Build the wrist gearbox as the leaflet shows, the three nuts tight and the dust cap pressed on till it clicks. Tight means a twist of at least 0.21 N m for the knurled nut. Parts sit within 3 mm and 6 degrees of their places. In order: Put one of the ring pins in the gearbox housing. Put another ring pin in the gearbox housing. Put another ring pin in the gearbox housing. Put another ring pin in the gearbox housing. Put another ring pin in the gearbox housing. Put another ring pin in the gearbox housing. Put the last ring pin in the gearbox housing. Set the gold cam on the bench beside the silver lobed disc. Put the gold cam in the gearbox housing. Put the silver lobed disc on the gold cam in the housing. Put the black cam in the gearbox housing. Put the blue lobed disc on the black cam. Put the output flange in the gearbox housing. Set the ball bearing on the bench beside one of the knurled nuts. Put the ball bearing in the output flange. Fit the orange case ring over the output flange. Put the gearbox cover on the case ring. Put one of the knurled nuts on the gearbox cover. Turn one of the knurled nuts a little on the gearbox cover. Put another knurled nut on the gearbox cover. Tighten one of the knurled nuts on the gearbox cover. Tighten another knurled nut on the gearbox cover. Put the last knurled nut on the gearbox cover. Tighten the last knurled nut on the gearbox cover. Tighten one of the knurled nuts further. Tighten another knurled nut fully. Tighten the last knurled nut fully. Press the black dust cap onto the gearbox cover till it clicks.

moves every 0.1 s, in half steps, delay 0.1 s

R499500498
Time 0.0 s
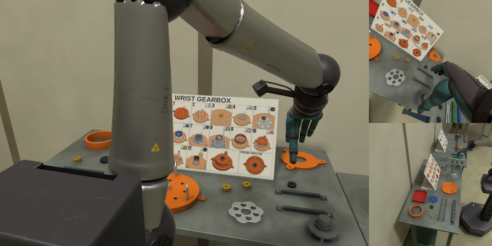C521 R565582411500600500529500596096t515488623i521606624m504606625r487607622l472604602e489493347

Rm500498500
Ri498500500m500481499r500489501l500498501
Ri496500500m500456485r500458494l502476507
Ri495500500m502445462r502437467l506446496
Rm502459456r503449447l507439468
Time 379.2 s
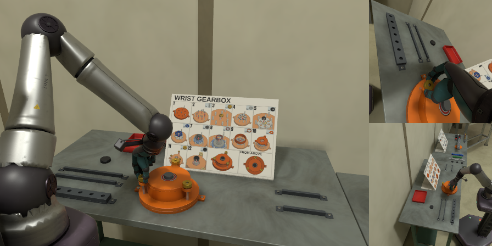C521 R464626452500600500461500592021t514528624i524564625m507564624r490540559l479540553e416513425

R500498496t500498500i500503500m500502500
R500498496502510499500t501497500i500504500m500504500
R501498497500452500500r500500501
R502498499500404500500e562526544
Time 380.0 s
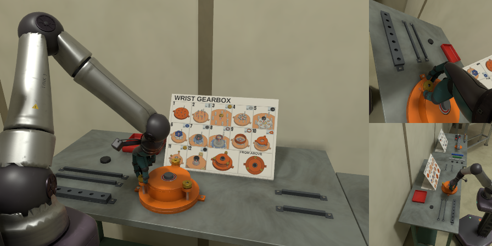C521 R464626452501600500439500579030t515523624i524569625m507569625r490540562l478540556e420515429

R502500495499352503500i500501500r500500502l501499502e532550547
R500500496498352501500l501499502
R501498497498352501500r500500502l500500502
R501498497498354501500
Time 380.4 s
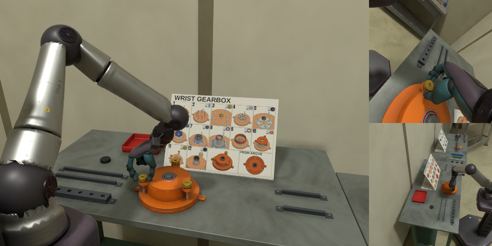C521 R464626452500600500402500518031t515524624i524569625m507570625r490540564l479539558e424521434

R502498499498366501500t500506500i500496500m500496500
R500498500498388501500
R500498500498420501500i500496500m500496500
Rt500499500i500496500m500495500
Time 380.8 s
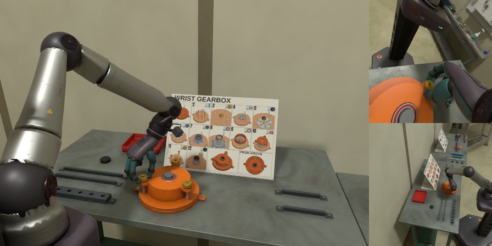C521 R464626452500600500417500444025t515526625i524567625m507567625r490540566l479539559e421525437

Rt500505499i500499500m500499500
R501500497500494500500t501513496i499496498m499496498r500500498l500500498
Rt501520494i499494498m499494497r500500497
Rt501515496i499495499m500495498l501500497
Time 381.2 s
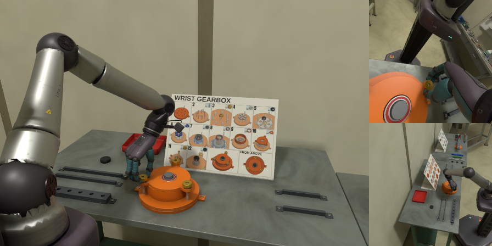C521 R464626452500600500429500429022t515528624i524565625m506565625r490540565l479539558e419525438

R500498496500504500500t501517495i499493498m500493497r500500497
R500498496500524500500t502524492i498489497m500490496r500500497l501501498
R500498496500550500500t502528490i498488496m500488495r500500497l500500498
R500500496500586500500r500500497l500500498
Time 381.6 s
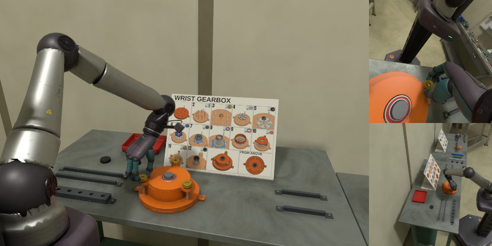C521 R464626452500600500427500431021t515528624i524565625m506565625r490540561l479540556e419525438

R499500498500616500500i498488496l500500498
R499498498500636500500t506528489r500501497l500501498
R499498498503644501500m499487495l500501498
R500498500503646501500
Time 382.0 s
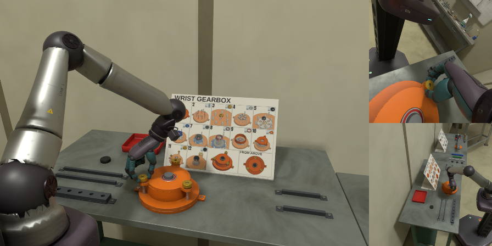C521 R464626452500600499400500492020t512529624i523564625m507565625r491540558l479540553e424522435

R500498500503646501500r499501499l500501499
R500498500500648500500e465460461
R500498500500648500500
R500498500502646499500t506528490r500502499
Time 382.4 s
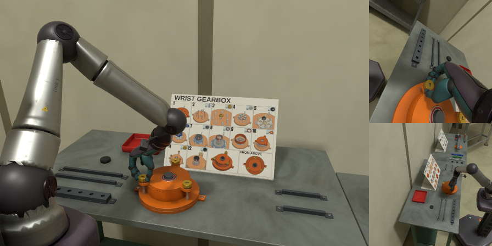C521 R464626452500600499427500569020t513529624i523564625m506565625r490541557l478541551e420516429

R502498499502642499500t504522493i499491497m499491496r500501499e420458444
R501498497502624499500t501508498i500497499m500497499r500499500
R501498497500594500500t500499500i500501500m500501500
R501498497500538500500t501497500i499504500m500503500
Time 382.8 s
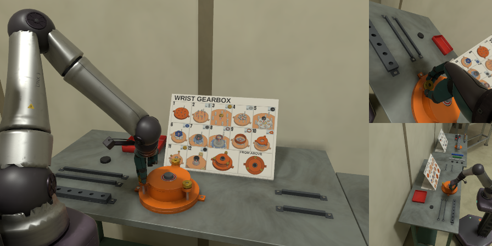C521 R464626452499600500496500600022t512528624i524564625m506565625r490541556l478542551e408510420

R501500497499482498500t502497500i499504500m500504500
R502500499501426497500
R502500499501386497500i500500501m500501500e568534553
R503500497500364500500t501499500i500500501r500500503l500499501
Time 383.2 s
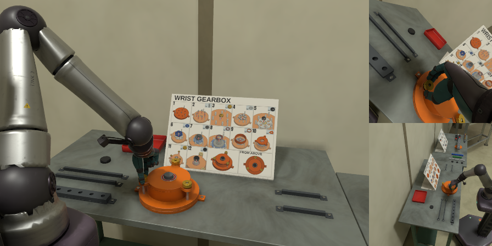C521 R464626452500600500484500599029t513524624i523568625m506569625r490541556l478542551e413511423

R500500496499356503500
R502498495499354503500l500500501
R502498495499354503500r500500502l501499503
R502498495499352503500r500500502l501499504
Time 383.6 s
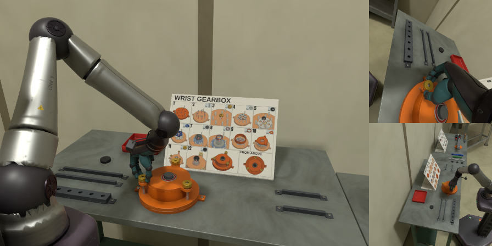C521 R464626452501600500424501565030t514524624i523568626m506569625r490541559l478541552e421517430

R500500496499352503500t501500500i500501499m500501500r500500503
R501500497498352501500r500501503l500499504e488538532
R501498497498358501500t501505500i500495500m500496500r500499505l500499504
R500498500498378501500i500497500r500499504
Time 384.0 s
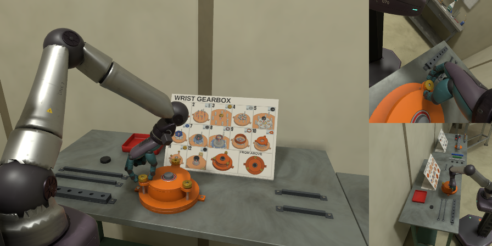C521 R464626452500600500401500486030t515524624i523569625m506570625r490541562l479539557e424523436

R500498500498408501500i500497500
R499498498498462501500t499500500i501500500m500501500
R501498497500518500500t500510498i500495499m500497499r500500499l501501499
R501500497500574500500t502521494i499489497m500491497r500500497l501500497
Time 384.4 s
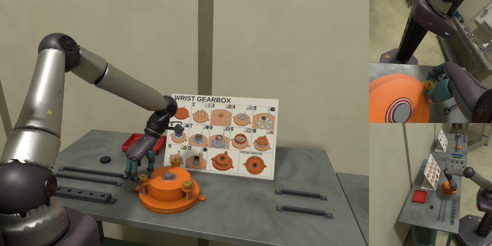C521 R464626452500600500423500436025t515526625i524566625m506566625r490540566l478539560e420525438

R501500497500612500500t503528490i498486496m500488495l501500497
R501500497500634500500r500500497l501500497
R501498497500644500500t507528490i497486496m499487495r500500497l501500497
R501498497502646499500i497487496r500500497
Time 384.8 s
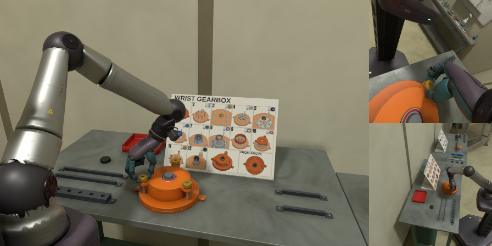C521 R464626452500600499402500481021t512528624i524564625m507565624r490540563l479539557e423524436

R499498498503646501500r500500497l500500498
R500498500503646501500t509528490r500500497l500500498e466458463
R502498499502646499500
R501498497500646500500r500501498l500501498
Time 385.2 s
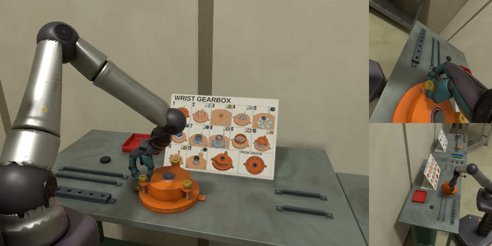C521 R464626452500600500427500569020t511529624i524564625m506563624r490540559l479539553e420516429

R498498496500644500500t508522493i498489497m500492497
R498498496502624499500t503508498i499496499m500498499r500500501l500500501
R498498496502598499500t500499500i500501500m500502500e431476454
R498500496500560500500t501497500i500503500m500504500
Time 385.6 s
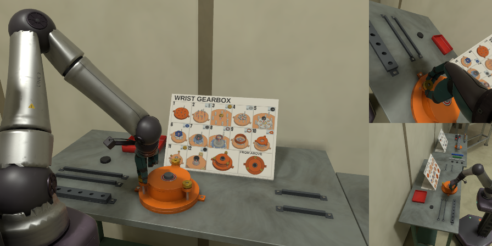C521 R464626452500600500489500599020t510528624i524564625m506563624r491540558l479540552e411511422

Rt502496500i500505500m500504500
R501500497499510498500
hold
Rt502499500r500500502l500500502
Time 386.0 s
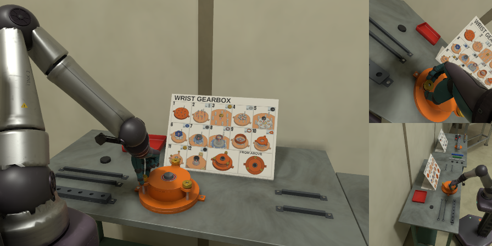C521 R464626452500600500515500599030t511524624i524569625m506568625r491540559l479539554e405509419

Rm500501501l500500503
R501498497500486500500t503500501r499501504l500500503
R501498497500464500500r499501504l500500503
R501498497500432500500m500501500
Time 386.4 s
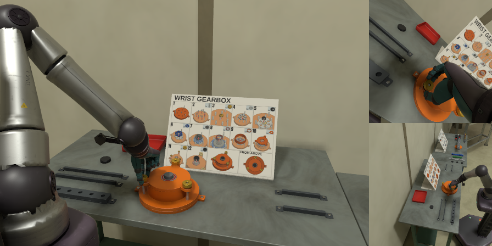C521 R464626452500600500514500599031t513523624i524570625m506569625r490540562l479539556e405509419

R502500499500398500500r500500502l500500502e568528548
R501500497501374502500r500500502
R501500497501360502500
R500500496499356503500l501500501
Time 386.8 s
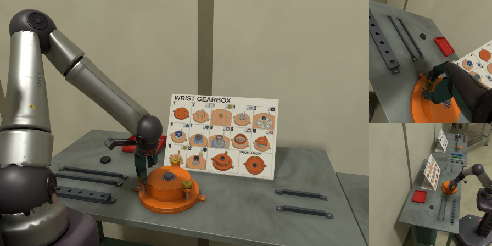C521 R464626452501600500456500590031t515523625i524570625m506570625r490540566l478539559e418514427

R499498494499354503500e546550549
R502498495499354503500
R500500496499354503500
R501500497499354503500
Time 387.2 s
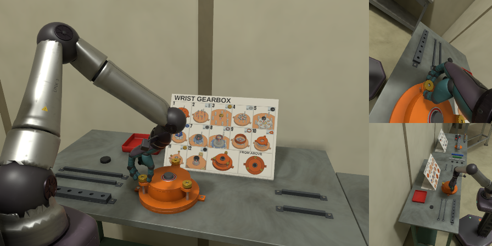C521 R464626452501600500407501538031t515523625i524570625m506570625r490540566l479539560e423520433

R501500497498354501500
R502498499498366501500t500507500i500495500m500495500
R500498500498388501500
Rt500507500i500494500m500495500
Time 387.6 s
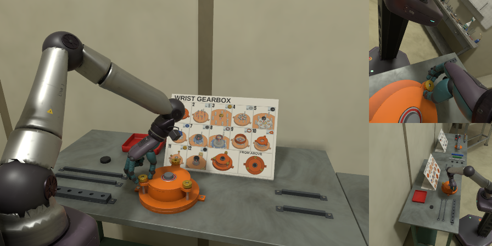C521 R464626452500600500413500450026t515526625i524567626m506568625r490540566l479539560e421525438

R499500498500490500500t500501499i500494500m500499500
R499500498500548500500t500508498i499497499m500497499
R501500497500596500500t500519494i498493497m500492497r500500497l500500498
R501500497500626500500t502529490i498489496m500488495
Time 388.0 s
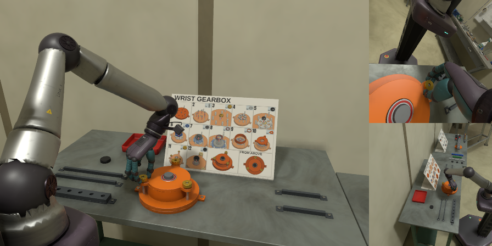C521 R464626452500600500415500448023t515527625i524564626m506565625r490540566l479539560e422525437

R499500498500640500500t504525492i498490497m500490496r500500497l501500497
R500498500502644499500t509526491i498489497m499488495r500500497
R499498498503646501500t513528490i497487496m499487495r500500497l501501498
R501498497503648501500t515529489i497486495r500500497l500500498e475460463
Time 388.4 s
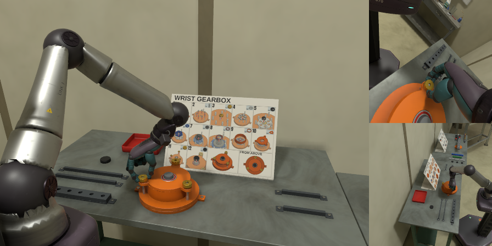C521 R464626452500600500403501522019t507530623i525564625m506564625r490540562l479539556e424520433

R499498494501648502500t516528490i497485495m500490496r500500497l500500498
R499498494500648500500l500500498
R498498495500648500500t517528489r500501497l500501498
R497498493500634500500t509514496i498492497m500495498r500500499l500500499e417460443
